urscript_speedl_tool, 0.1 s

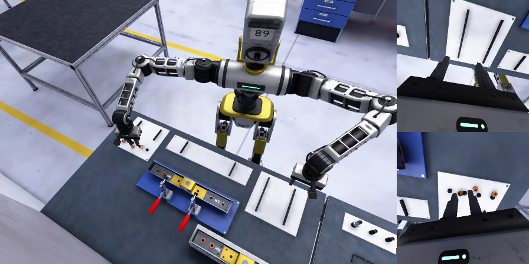R -377 981 620, 0 100 -1, -99 0 10, 24. L 360 894 342, 0 100 0, -88 0 48, 61. Base. Camera 1067, -4 82 57, 100 5 0

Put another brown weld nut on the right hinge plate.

speedl(in_tool([-0.064, 0.085, 0.111, -0.01, 0.00, -0.14]), a=5) # right
rq_move(199) # right
speedl(in_tool([0.000, 0.000, 0.000, 0.00, 0.00, 0.00]), a=5) # left
rq_move(114) # left
set_base([0.000, 0.000, 0.00])
